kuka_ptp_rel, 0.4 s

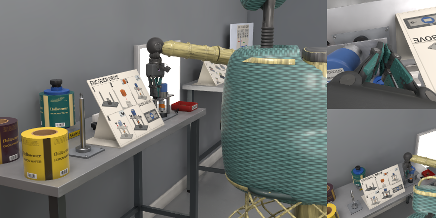R joints 123 81 70 114 99 98 -111, 590 -502 143, 1 1 -100, 59 81 1, 3. Torso joints 576. Camera 16 1579 519, 24 -95 -21, -97 -25 0

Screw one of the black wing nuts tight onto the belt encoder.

PTP_REL {A1 1.07, A2 -0.22, A3 -1.02, A4 -0.05, A5 0.13, A6 0.15, A7 44.56}
GRIP(0.0)
SET_torso({t1 -1.9})
